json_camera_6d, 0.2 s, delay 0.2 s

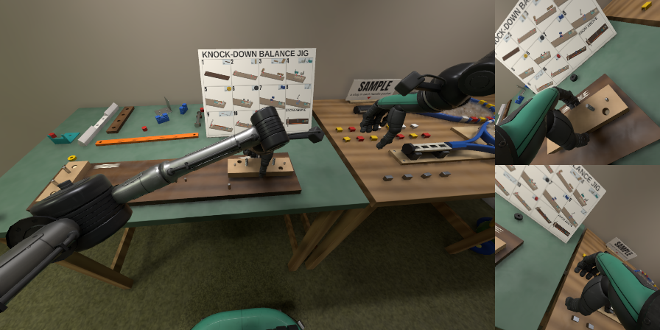R 330 -77 465, -1 69 72, -8 -72 69, 52, tips 15 13 124, 21 80 125, 4 80 125, -12 81 122, -28 83 110. L 39 0 529, -4 70 71, 8 71 -70, 53, tips 14 -13 124, 23 -80 126, 6 -81 125, -10 -43 56, -22 -42 51. Base. Head -5 38. Camera 431, 1 -69 -72
{"right": {"position": [0.330, -0.077, 0.465], "rotation": [-0.997, 0.044, -0.063, -0.076, -0.722, 0.688], "gripper": 0.052, "thumb": [0.015, 0.013, 0.124], "index": [0.021, 0.080, 0.125], "middle": [0.004, 0.080, 0.125], "ring": [-0.012, 0.081, 0.122], "little": [-0.028, 0.083, 0.110]}, "left": {"position": [0.039, 0.000, 0.529], "rotation": [0.996, -0.032, 0.085, 0.082, 0.710, -0.699], "gripper": 0.053, "thumb": [0.014, -0.013, 0.124], "index": [0.023, -0.080, 0.126], "middle": [0.006, -0.081, 0.125], "ring": [-0.010, -0.043, 0.056], "little": [-0.022, -0.042, 0.051]}, "base": [0.000, 0.000, 0.000], "head": [-0.087, 0.664]}

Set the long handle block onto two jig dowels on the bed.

{"right": {"position": [0.330, -0.077, 0.465], "rotation": [-0.997, 0.045, -0.063, -0.076, -0.722, 0.688], "gripper": 0.052, "thumb": [0.015, 0.013, 0.124], "index": [0.021, 0.080, 0.125], "middle": [0.004, 0.080, 0.125], "ring": [-0.012, 0.081, 0.122], "little": [-0.028, 0.083, 0.110]}, "left": {"position": [0.038, 0.004, 0.534], "rotation": [0.996, -0.031, 0.085, 0.082, 0.710, -0.699], "gripper": 0.038, "thumb": [0.016, -0.031, 0.121], "index": [0.022, -0.073, 0.125], "middle": [0.007, -0.071, 0.122], "ring": [-0.011, -0.043, 0.056], "little": [-0.021, -0.042, 0.051]}, "base": [0.000, 0.000, 0.000], "head": [-0.084, 0.665]}
